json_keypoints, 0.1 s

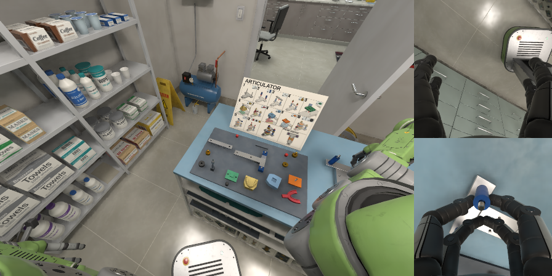R 324 -776 64, 0 -3 -100, -100 9 0, 13, tips 18 -16 145, 18 14 145, -18 5 145, -18 -4 145. L 202 461 87, 0 0 -100, 0 -100 0, 126, tips 18 74 147, 18 -74 147, -18 -74 147, -18 74 147. Base. Head -10 50. Camera 108 -16 697, 63 -11 -77, -17 -98 0
{"right": {"points": [324.6, -772.9, 184.3, 340.6, -777.7, 64.3, 307.4, -774.9, 64.4], "thumb": [17.8, -15.7, 145.4], "index": [18.4, 13.6, 145.4], "middle": [-18.4, 4.8, 145.3], "ring": [-18.4, -4.2, 145.3]}, "left": {"points": [202.5, 460.8, 207.2, 202.2, 387.8, 87.2, 202.2, 533.9, 87.2], "thumb": [18.4, 74.0, 146.6], "index": [18.4, -74.1, 146.5], "middle": [-18.4, -74.1, 146.5], "ring": [-18.4, 74.1, 146.5]}, "base": [0.0, 0.0, 0.000], "head": [-0.174, 0.877]}

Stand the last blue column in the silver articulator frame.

{"right": {"points": [324.7, -772.7, 180.1, 334.3, -777.2, 60.1, 314.4, -775.5, 60.1], "thumb": [18.8, 14.1, 129.4], "index": [19.4, -27.3, 117.5], "middle": [-18.4, -33.6, 115.0], "ring": [-18.4, 34.1, 114.0]}, "left": {"points": [202.5, 461.3, 207.0, 202.3, 388.2, 87.0, 202.3, 534.3, 87.0]}, "base": [0.1, 0.2, 0.000]}
